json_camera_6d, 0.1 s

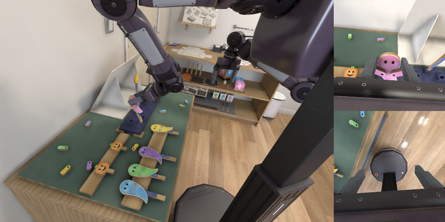R 297 -162 895, -11 82 57, 94 -10 33, 110. L -146 -54 749, -86 28 44, 24 -54 81, 50. Base. Camera 1383, 11 -81 -57
{"right": {"position": [0.297, -0.162, 0.895], "rotation": [-0.326, -0.569, 0.755, 0.939, -0.103, 0.328], "gripper": 0.110}, "left": {"position": [-0.146, -0.054, 0.749], "rotation": [-0.460, -0.796, -0.393, 0.236, -0.537, 0.810], "gripper": 0.050}, "base": [0.000, 0.000, 0.000]}

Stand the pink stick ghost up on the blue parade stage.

{"right": {"position": [0.297, -0.163, 0.894], "rotation": [-0.326, -0.570, 0.754, 0.939, -0.102, 0.328], "gripper": 0.110}, "left": {"position": [-0.149, -0.060, 0.752], "rotation": [-0.343, -0.826, -0.447, 0.237, -0.537, 0.810], "gripper": 0.040}, "base": [0.000, 0.000, 0.000]}
